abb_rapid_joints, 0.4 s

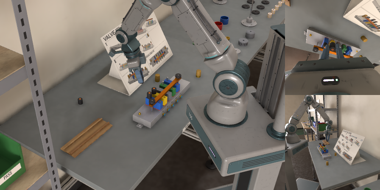R joints 38 33 -17 114 2 46 -34, 294 -342 146, -24 9 -97, -36 -93 0, 21. Torso joints 601. Base. Camera 692 1003 1148, -23 -75 -62, -96 29 0
MoveAbsJ [38.0,33.5,-16.8,113.7,1.9,46.5,-33.8], vmax, fine, tool0;
g_MoveTo 21.0;
Set_torso [601.0];
Set_base [0.0,0.0,0.0];

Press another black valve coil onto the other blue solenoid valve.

MoveAbsJ [48.2,33.8,-24.6,115.1,15.3,49.5,-18.4], vmax, fine, tool0;
g_MoveTo 1.0;
